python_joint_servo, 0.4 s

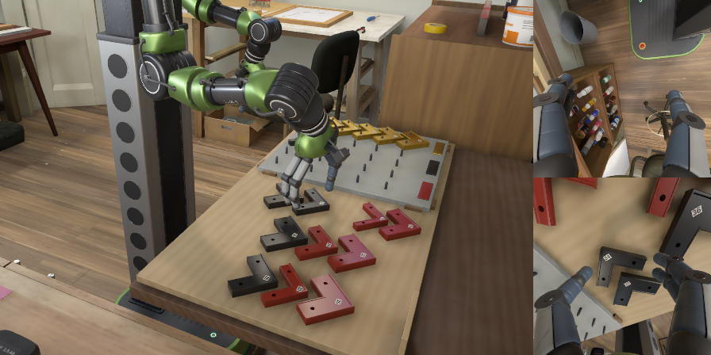R joints 17 0 104 40 -94 106, 474 -268 948, 0 0 -100, -45 -89 0, 84, tips 0 -51 146, 12 50 147, -12 50 147. L joints -11 -51 133 1 -106 -3, 136 202 918, 26 -10 -96, -94 22 -27, 126, tips 0 75 145, 12 -74 147, -12 -74 147. Torso joints 762. Base. Camera 713 -1052 1420, -35 81 -48, 91 41 3
right.servo_j([0.299, -0.004, 1.808, 0.693, -1.644, 1.848])
right.gripper.move(0.084)
right.move_thumb(0.000, -0.051, 0.146)
right.move_index(0.012, 0.050, 0.147)
right.move_middle(-0.012, 0.050, 0.147)
left.servo_j([-0.192, -0.889, 2.315, 0.012, -1.851, -0.054])
left.gripper.move(0.126)
left.move_thumb(0.000, 0.075, 0.145)
left.move_index(0.012, -0.074, 0.147)
left.move_middle(-0.012, -0.074, 0.147)
torso.move(0.762)
base.move(0.000, 0.000, 0.000)

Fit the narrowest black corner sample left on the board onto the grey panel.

right.servo_j([0.294, -0.007, 1.781, 0.688, -1.612, 1.840])
right.gripper.move(0.085)
right.move_index(0.012, 0.051, 0.147)
right.move_middle(-0.012, 0.051, 0.147)
